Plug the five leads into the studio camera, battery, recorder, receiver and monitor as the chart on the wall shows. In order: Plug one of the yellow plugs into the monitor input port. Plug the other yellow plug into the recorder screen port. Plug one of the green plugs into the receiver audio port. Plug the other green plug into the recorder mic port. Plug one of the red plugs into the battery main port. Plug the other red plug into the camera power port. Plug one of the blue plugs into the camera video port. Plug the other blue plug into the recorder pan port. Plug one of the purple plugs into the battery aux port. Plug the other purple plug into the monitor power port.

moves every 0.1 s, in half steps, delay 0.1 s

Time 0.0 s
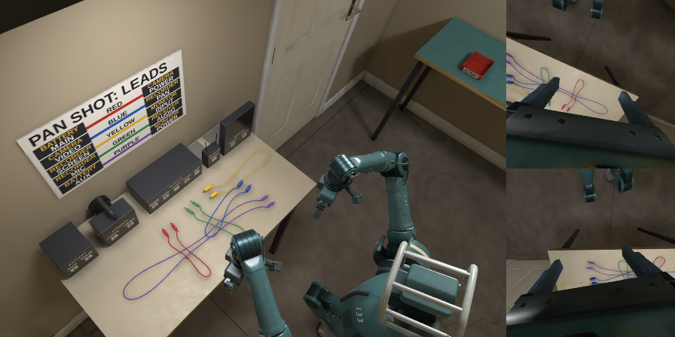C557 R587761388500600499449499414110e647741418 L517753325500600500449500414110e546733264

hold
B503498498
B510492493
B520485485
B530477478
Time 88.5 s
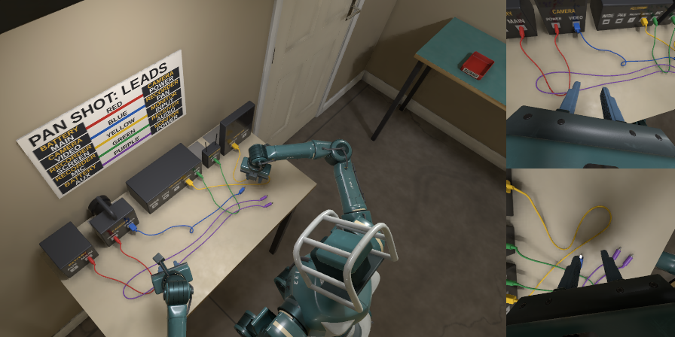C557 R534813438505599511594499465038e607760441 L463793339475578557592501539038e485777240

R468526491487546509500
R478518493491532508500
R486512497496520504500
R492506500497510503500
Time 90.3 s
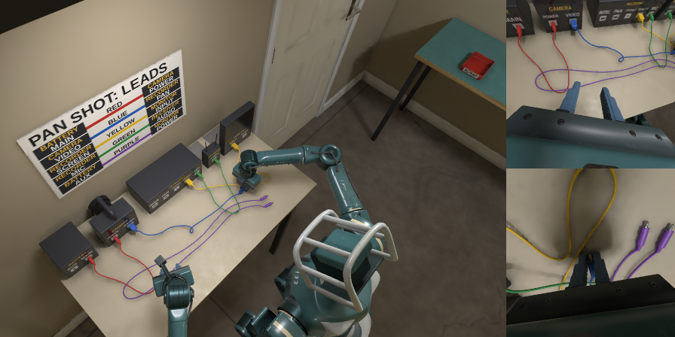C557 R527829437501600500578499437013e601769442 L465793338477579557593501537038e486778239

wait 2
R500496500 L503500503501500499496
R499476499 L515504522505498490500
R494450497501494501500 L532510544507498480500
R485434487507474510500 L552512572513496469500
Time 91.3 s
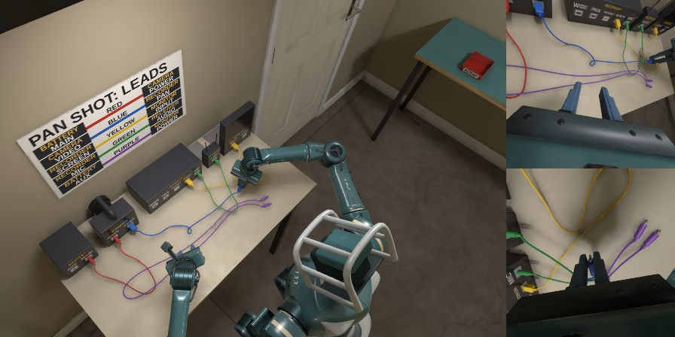C557 R522815432488599505593513465012e603763441 L479796358498575566587469539034e480774249

R463484463503426533500 L574514598523494457500
R464484460497424532500 L573514601525494456500
R465486462493428531500 L571514601525494456500
R472486469492442527500 L572514602523494457500e479506581
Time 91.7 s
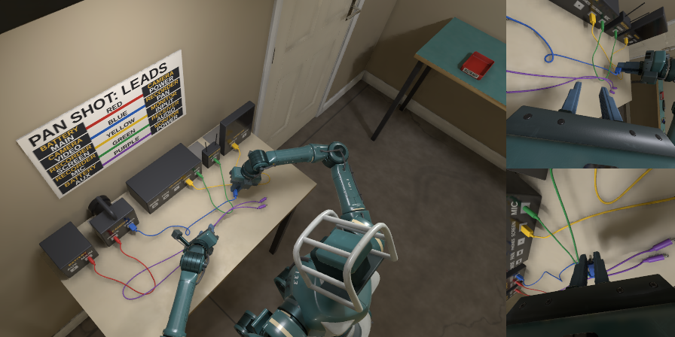C557 R514811424465593494592536518012e607767443 L494798379516561577569437535034e475774262

R480490478492458518500 L571514601522494461500
R489494488495476510500 L557514589517494471500
L538518571512496481500
L522516551
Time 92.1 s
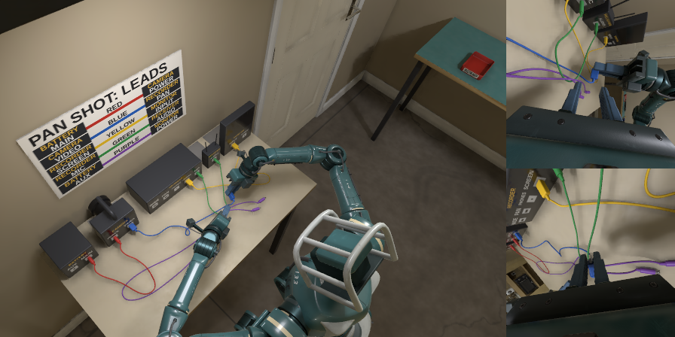C557 R510809419457587476575549543012e606773444 L508801400527544586548416528034e471775281

L511512533
L503508519
L500504508
L500502503
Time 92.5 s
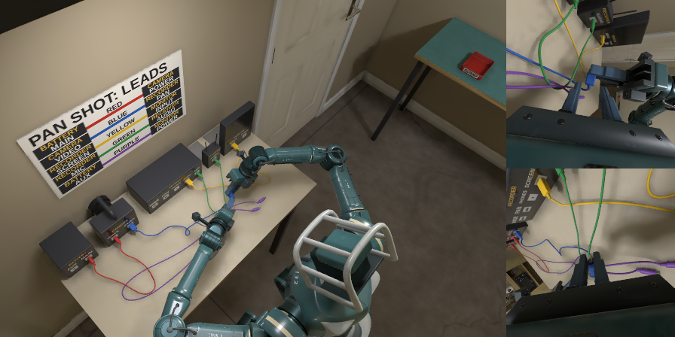C557 R510809419457587476575549544012e606773444 L511804408528540587544414526034e471777289

hold
hold
L505508512
L510514526501500499500
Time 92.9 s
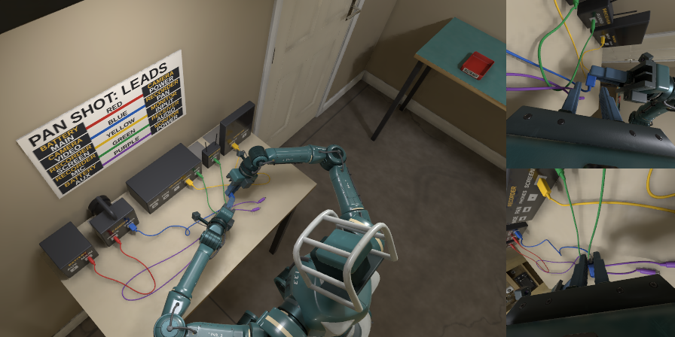C557 R510809419457587476575549544012e606773444 L511804408528540587544414525034e471777289

L511516533e503506536
L510514532
L507510523
L504508516500500500466
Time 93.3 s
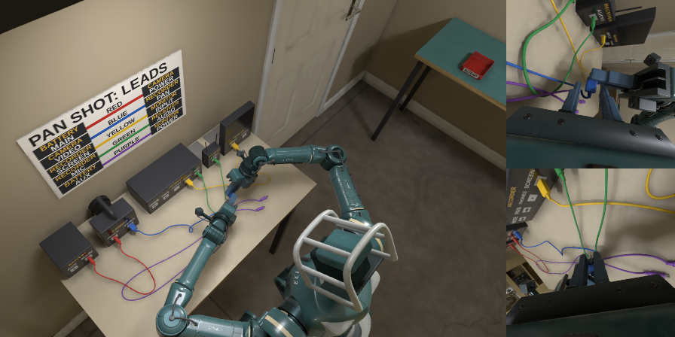C557 R510809419457587476575549544012e606773444 L514808415528540587544414525034e471778296

hold
L500502503
hold
hold
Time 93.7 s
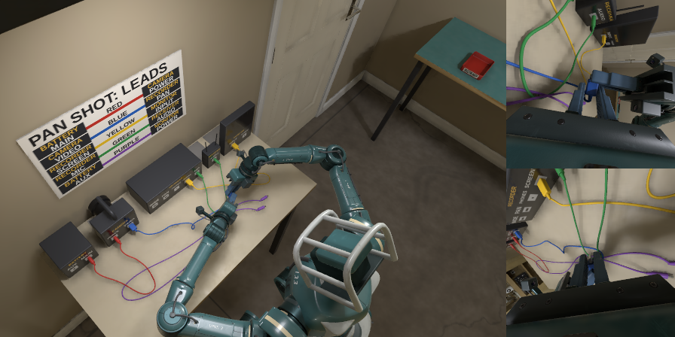C557 R510809419457587476575549544012e606773444 L514808416529540587544414525021e471779298

hold
hold
hold
R501500499499500501515
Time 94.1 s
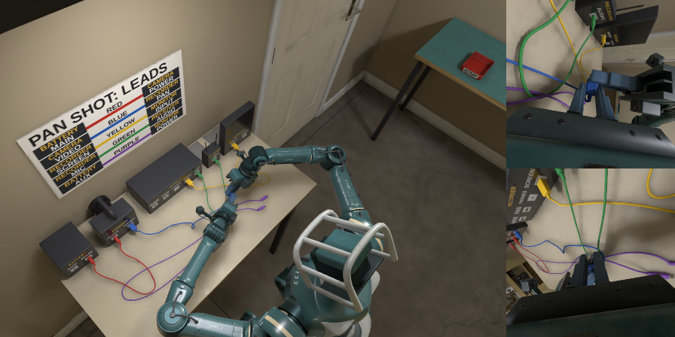C557 R510809419457587476575549544012e606773444 L514808416529539587544414525019e471779298

R501500499499500501514
hold
hold
R500496503
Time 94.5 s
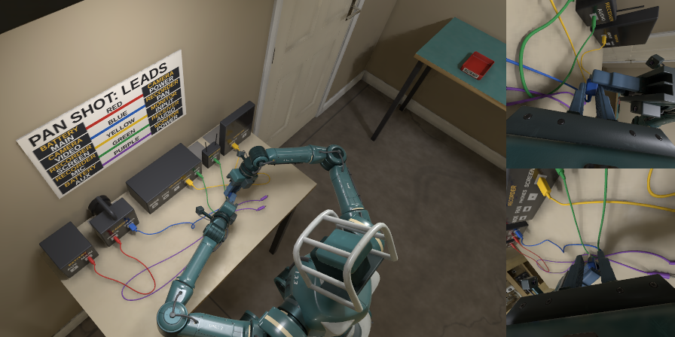C557 R510809419456587476575550544026e607773444 L514808416528540587544414525019e472779298

R508480509
R519458518501500499512
R536430524
R550414528 L497500500499498501500
